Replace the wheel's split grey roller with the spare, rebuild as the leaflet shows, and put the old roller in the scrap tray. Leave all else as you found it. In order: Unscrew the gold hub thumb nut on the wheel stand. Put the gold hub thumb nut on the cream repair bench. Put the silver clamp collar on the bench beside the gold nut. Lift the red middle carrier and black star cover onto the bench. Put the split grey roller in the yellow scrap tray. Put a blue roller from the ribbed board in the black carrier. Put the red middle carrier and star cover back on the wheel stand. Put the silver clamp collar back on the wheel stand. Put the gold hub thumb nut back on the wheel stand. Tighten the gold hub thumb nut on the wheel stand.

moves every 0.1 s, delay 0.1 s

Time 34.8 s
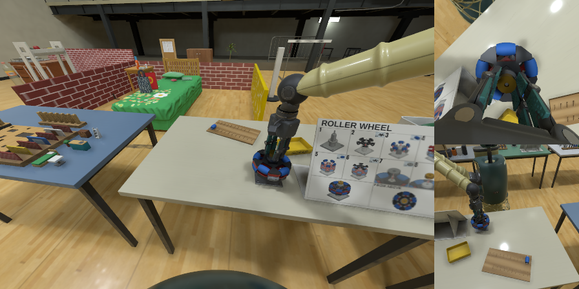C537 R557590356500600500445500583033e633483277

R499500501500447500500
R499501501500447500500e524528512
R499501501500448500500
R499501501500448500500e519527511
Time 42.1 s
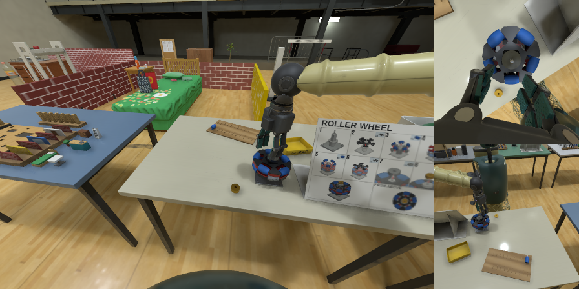C537 R551584353499600500542500409058e653512291

R510522506500510499500
R502519501500507499500
R499513500
R500507500
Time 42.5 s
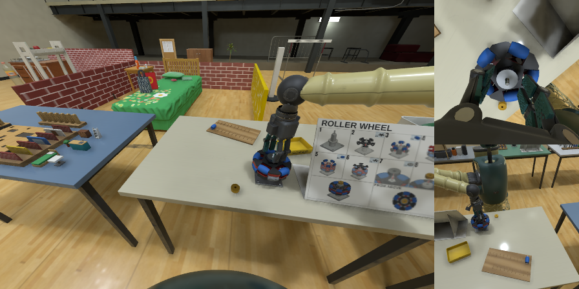C537 R557592356500600499528500404058e656515290

hold
hold
R499500500500501500475
hold
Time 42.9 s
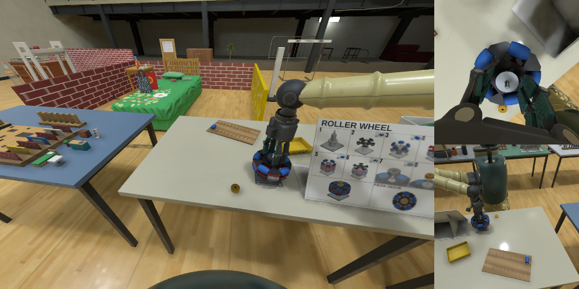C537 R557594356500600500528500404058e656516291

hold
hold
hold
R499499500501499500492
hold
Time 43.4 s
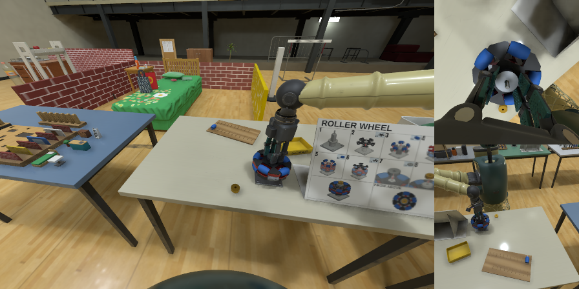C537 R557594356500600499527499404040e656515291

R500499500500500500500
R500500500
hold
hold
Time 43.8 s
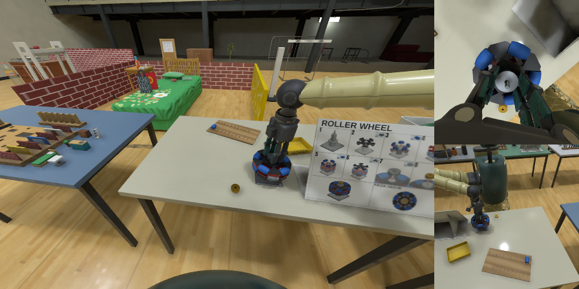C537 R557594356500600500528500404040e656516291

R500489500500502500500
R499479500500505500500e499494495
R492474500500508500500e493489498
R483477501500511499500e485482503
